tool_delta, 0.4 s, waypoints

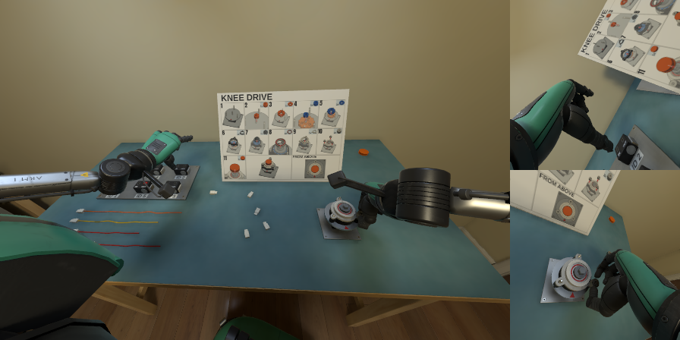R 247 385 237, 0 100 -2, 46 2 89, 9, tips 16 29 107, 18 61 107, 7 44 66, -10 41 58, -22 41 53. L -254 320 450, -6 70 71, -51 59 -63, 69, tips 15 12 123, 15 -101 125, 7 -43 75, -10 -40 66, -21 -39 60. Base. Head 22 36. Camera 451, -3 68 74, 100 5 0

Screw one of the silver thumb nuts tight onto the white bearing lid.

R500504499499501417499t502501498i500500501m500500509r500500508l501498506 L500499500500500500501t500500500i500496499m500500500r500500499l500500500 B500500500
